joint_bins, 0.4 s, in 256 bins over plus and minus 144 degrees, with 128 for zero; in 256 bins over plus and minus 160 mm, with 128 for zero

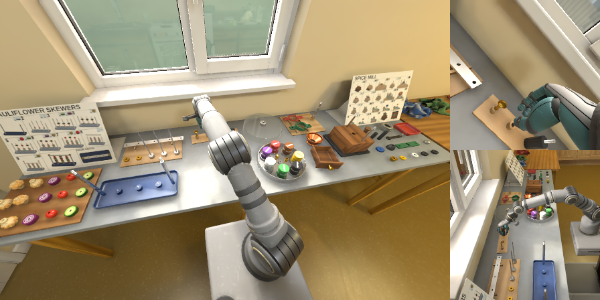R joints -29 43 -25 66 14 38 5, 651 143 119, -1 0 -100, 100 4 -1, 12, tips 12 27 104, 18 52 106, 4 52 105. Torso joints 446. Base. Camera 16 144 635, 64 -13 -75, -20 -98 0

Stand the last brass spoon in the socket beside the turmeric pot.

128 132 128 123 128 129 130 38 128 128 128 128 128 128 128 128 128 128 128 128 128
